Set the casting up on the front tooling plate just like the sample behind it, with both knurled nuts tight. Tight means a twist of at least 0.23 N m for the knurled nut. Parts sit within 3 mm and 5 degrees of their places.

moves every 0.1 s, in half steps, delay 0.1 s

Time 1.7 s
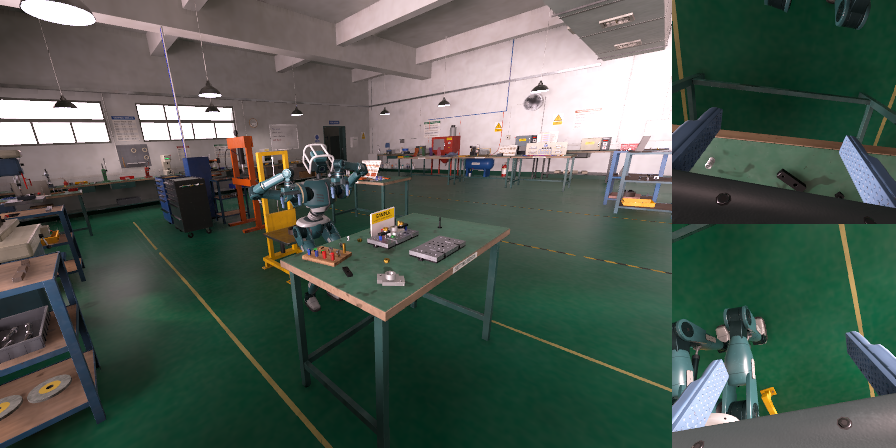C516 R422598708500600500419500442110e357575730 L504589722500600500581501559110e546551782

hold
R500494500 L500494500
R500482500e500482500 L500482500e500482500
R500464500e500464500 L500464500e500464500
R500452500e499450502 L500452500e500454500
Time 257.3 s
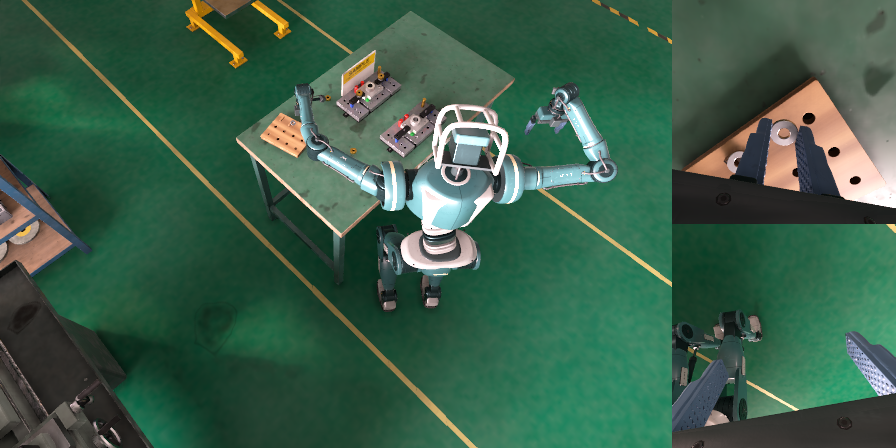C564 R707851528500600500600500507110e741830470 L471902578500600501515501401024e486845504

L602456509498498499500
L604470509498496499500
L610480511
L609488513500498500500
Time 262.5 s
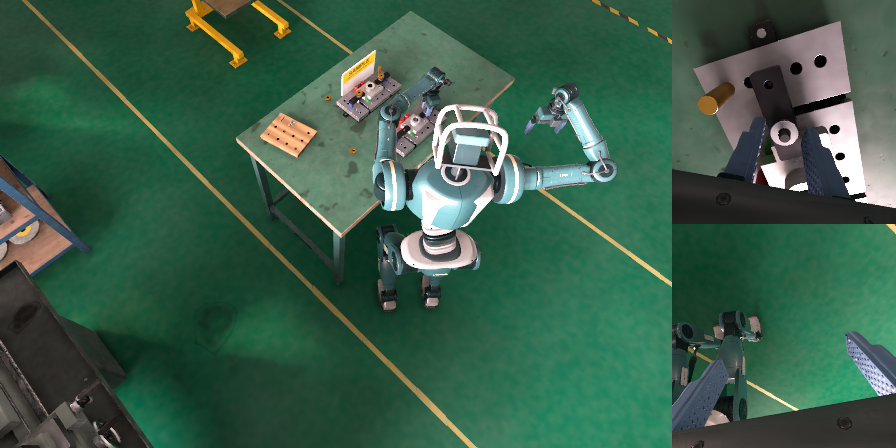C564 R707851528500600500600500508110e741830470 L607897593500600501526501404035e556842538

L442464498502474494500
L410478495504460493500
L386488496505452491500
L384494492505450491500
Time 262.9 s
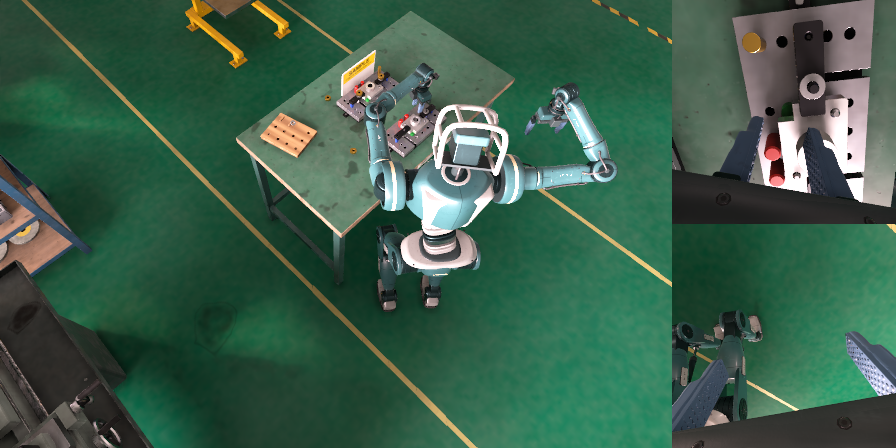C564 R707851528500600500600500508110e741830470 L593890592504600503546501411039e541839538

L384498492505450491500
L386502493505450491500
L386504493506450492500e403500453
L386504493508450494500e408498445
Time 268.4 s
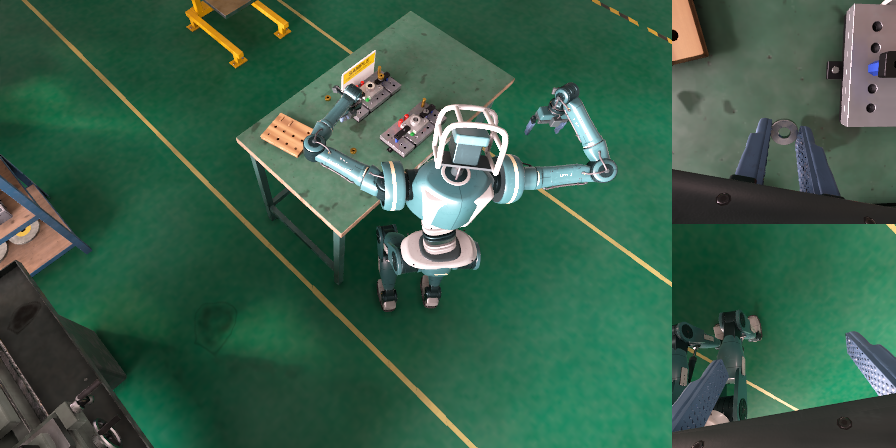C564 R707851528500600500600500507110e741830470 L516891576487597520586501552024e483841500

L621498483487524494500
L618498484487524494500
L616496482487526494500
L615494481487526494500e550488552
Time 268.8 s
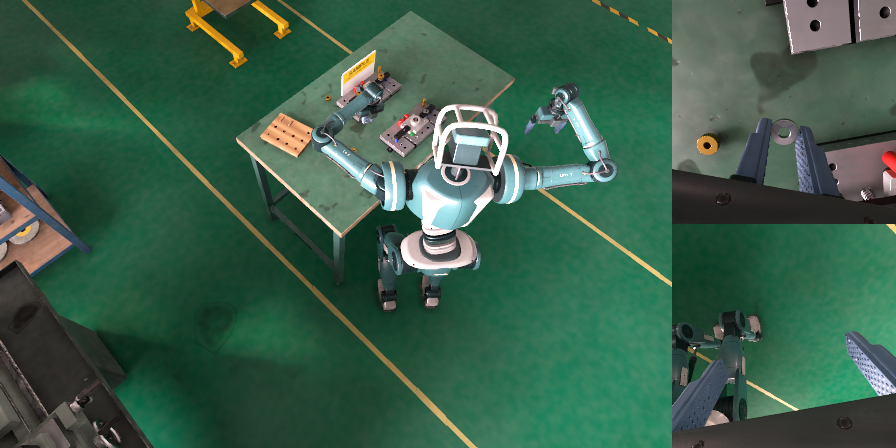C564 R707851528500600500600500507110e741830470 L541891573494599512594501535024e491840510

L615494481487524494500
L616494482485524496500
L616496479487524497500
L610498480487522497500
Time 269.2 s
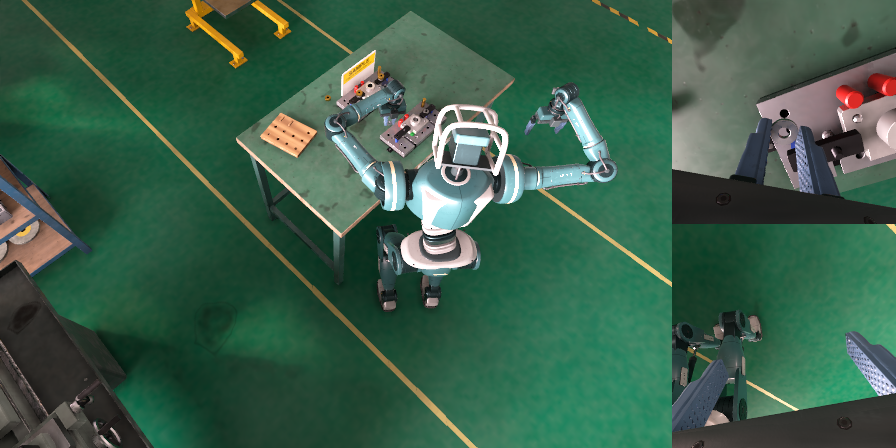C564 R707851528500600500600500508110e741830470 L565889569499600502598501517024e503838522

L582512485491516498500
L548528493494510501500
L520524498497506500500
L506510499498502499500
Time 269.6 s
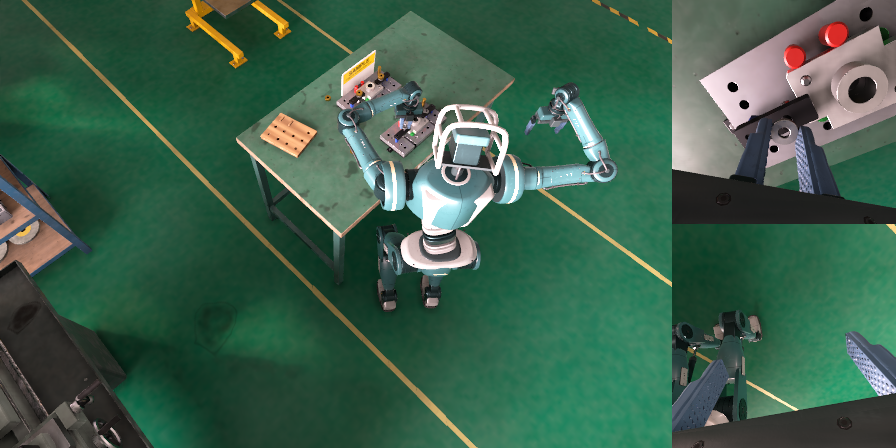C564 R707851528500600500600500508110e741830470 L581893566499600496600501507024e515840530

hold
hold
hold
L497498500
L496498502
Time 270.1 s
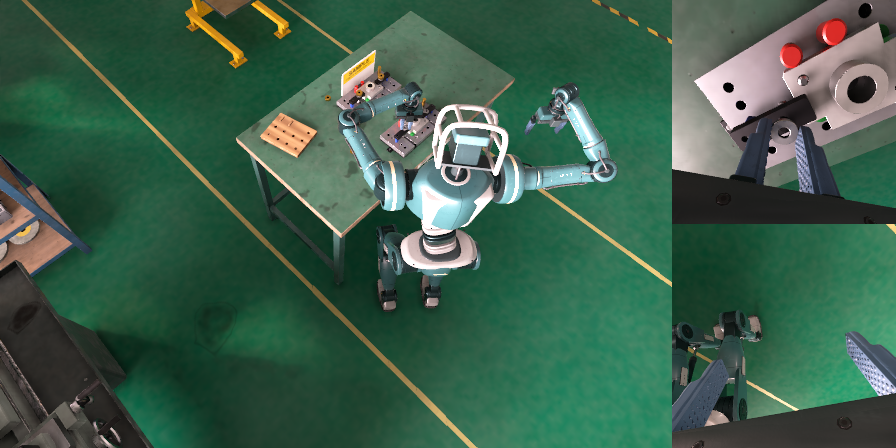C564 R707851528500600500600500507110e741830470 L581893566499600496600501506024e516840530

L497500500
L499502502
L500504500
L500504500
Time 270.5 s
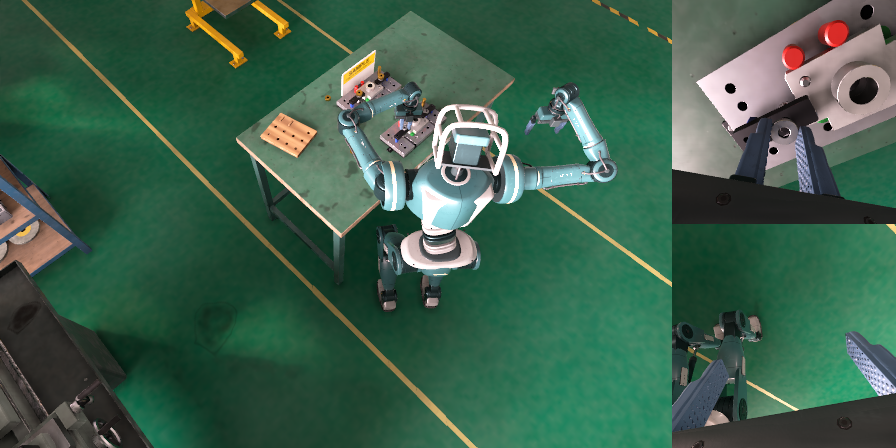C564 R707851528500600500600500507110e741830470 L580893566499600496600501506024e516840530

L498506499
L497510500
L499512502
L500500500
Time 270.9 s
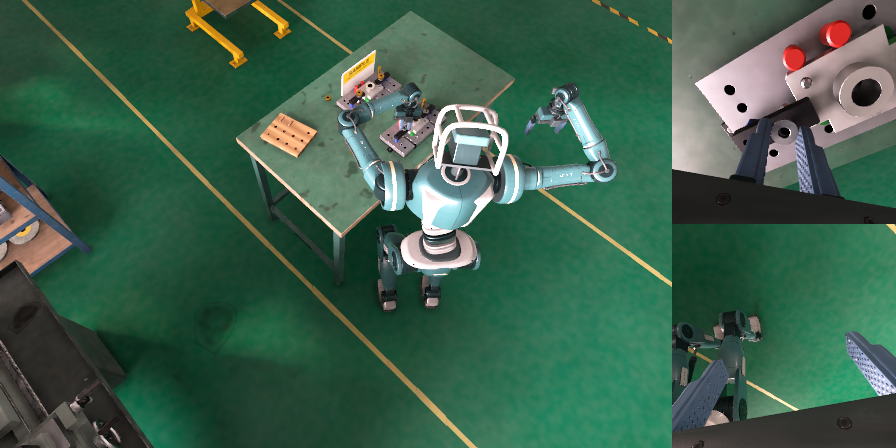C564 R707851528500600500600500508110e741830470 L580894566500600496600501506024e515841530

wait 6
L500498500
hold
hold
L502498501
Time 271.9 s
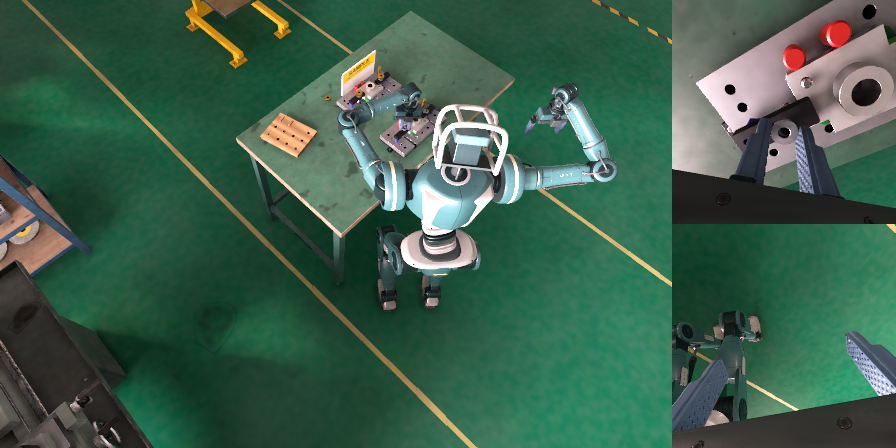C564 R707851528500600500600500508110e741830470 L580894566499600496600501506024e515841530

L502502501
L502508501
L502512501
L500512500
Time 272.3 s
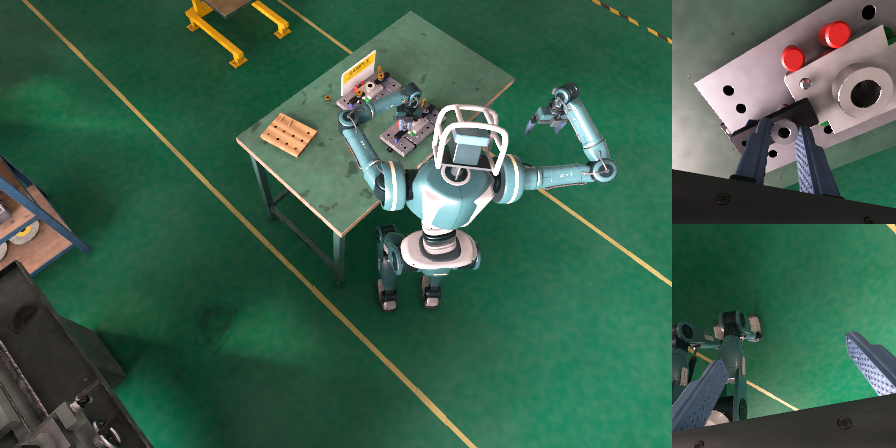C564 R707851528500600500600500508110e741830470 L580895566499600496600501506024e516841530

L500512500
L500512500
L500508500
hold
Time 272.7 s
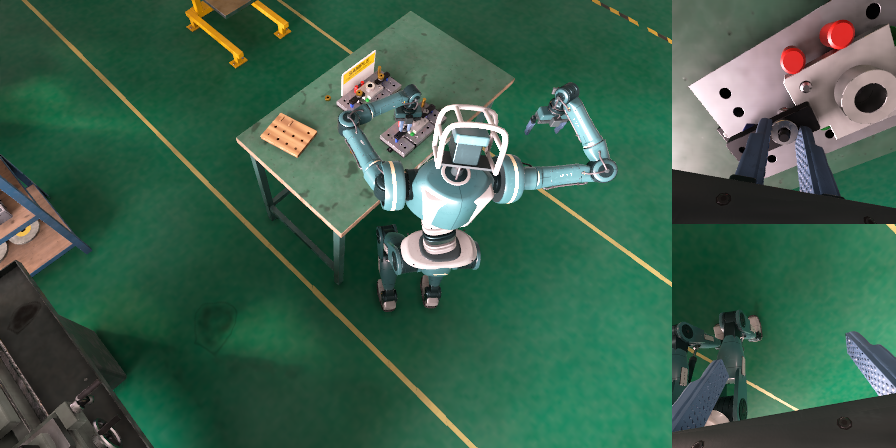C564 R707851528500600500600500508110e741830470 L580897566500600496600501506024e516842530

hold
L500502500500500500515
L500502500500500500511
hold
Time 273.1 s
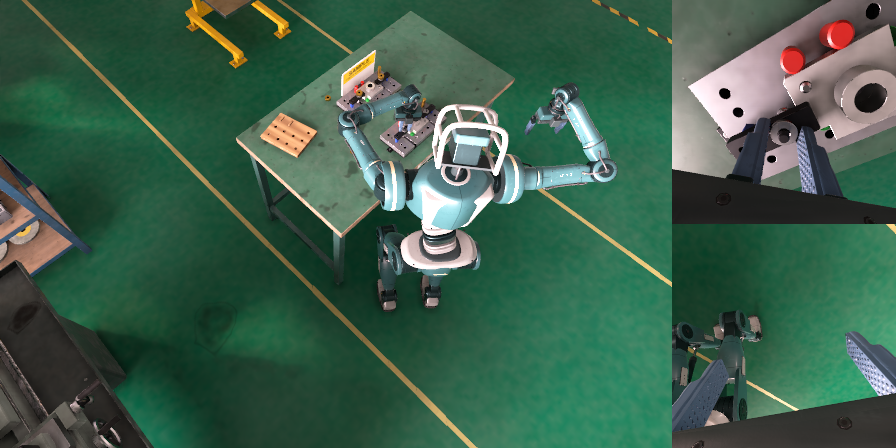C564 R707851528500600500600500508110e741830470 L580897566500600496600501506031e516842530

hold
L497494497
L491476495500498500500
L472464490500492500511
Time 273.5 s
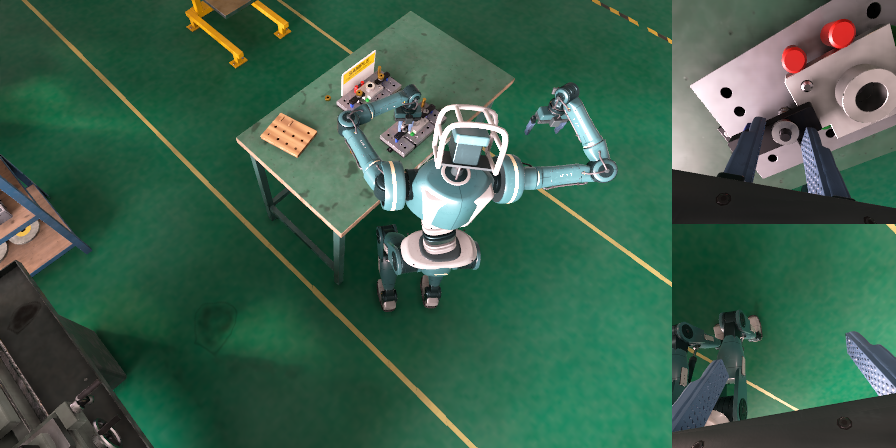C564 R707851528500600500600500508110e741830470 L580896566500600496600501506035e515842530

L440470479500482500500
L412484471503472500500
L400500467503468500500
L401512469502470501500
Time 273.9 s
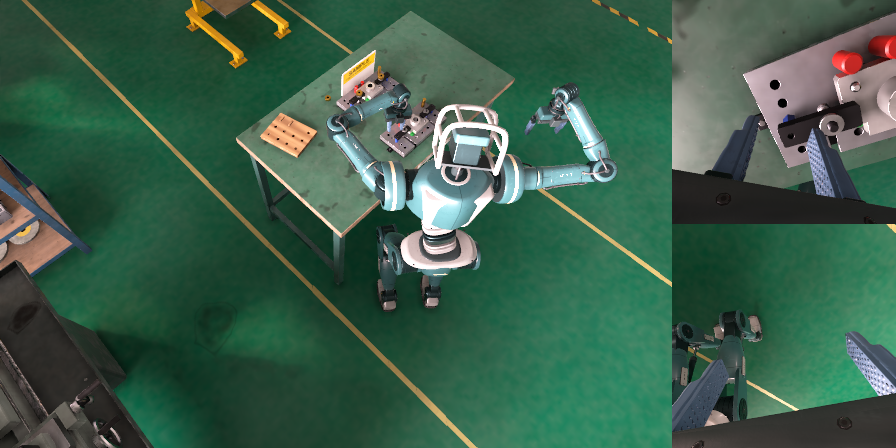C564 R707851528500600500600500508110e741830470 L566891561500600498598500521046e505840523

L399520471500470503500
L399526471502470501500
L402532468500470500500
L402536468500470500500
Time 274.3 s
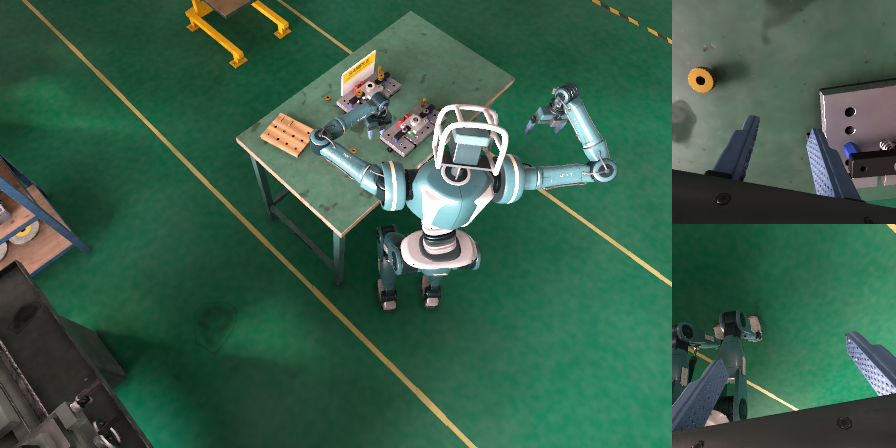C564 R707851528500600500600500507110e741830470 L545896555500600499590500543046e489842509

L406538469502472501500
L416538472500474503500
L439536480500480503500
L465528489500490500500
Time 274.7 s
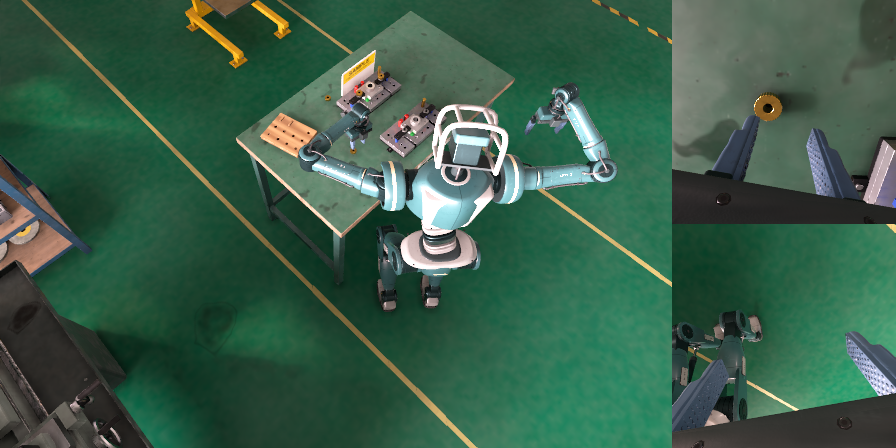C564 R707851528500600500600500508110e741830470 L526903549500600500580501560046e479846492

L484514494500496500500
hold
hold
hold
hold
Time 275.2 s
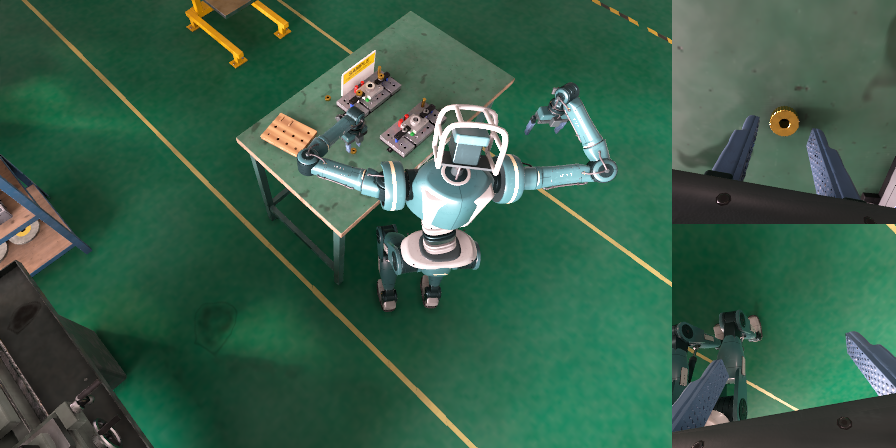C564 R707851528500600500600500508110e741830470 L523906548500600500578500562046e478847488

L502516501e500496503
L502532501
L501536498
L500530497
